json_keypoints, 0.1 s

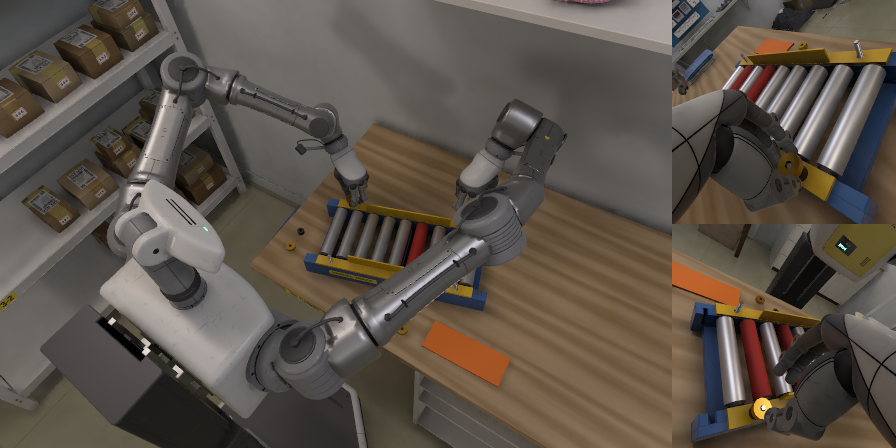R 666 -265 156, 0 0 -100, -94 34 0, 36, tips 14 24 134, 25 77 135, 7 76 135, -11 43 71. L 568 48 97, 0 1 -100, 27 96 1, 17, tips 16 -33 134, 27 -68 135, 7 -65 134, -11 -46 60. Base. Camera -41 -505 1103, 41 43 -80, 59 -80 -12
{"right": {"points": [666.1, -264.7, 276.4, 692.1, -274.2, 156.3, 639.6, -255.4, 156.4], "thumb": [14.3, 24.5, 134.3], "index": [25.4, 76.5, 135.4], "middle": [7.2, 76.4, 134.8], "ring": [-10.7, 43.4, 71.0]}, "left": {"points": [568.6, 47.2, 217.0, 573.5, 66.4, 97.2, 563.3, 30.5, 96.9], "thumb": [15.7, -32.8, 133.7], "index": [26.9, -68.2, 135.1], "middle": [6.7, -64.5, 134.0], "ring": [-10.9, -46.3, 60.4]}, "base": [0.0, 0.0, 0.000]}

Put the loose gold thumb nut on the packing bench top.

{"right": {"points": [665.7, -264.5, 276.5, 692.0, -274.0, 156.5, 639.2, -255.1, 156.5], "thumb": [14.4, 23.9, 134.2], "index": [25.5, 77.0, 135.4], "middle": [7.2, 75.5, 134.8], "ring": [-10.7, 43.2, 70.3]}, "left": {"points": [564.3, 47.8, 217.3, 563.6, 59.1, 97.3, 565.5, 36.6, 97.3], "thumb": [17.8, -62.3, 122.6], "index": [23.7, -52.9, 129.4], "middle": [6.1, -56.0, 130.2], "ring": [-10.9, -45.5, 60.9]}, "base": [-0.1, 0.0, 0.000]}
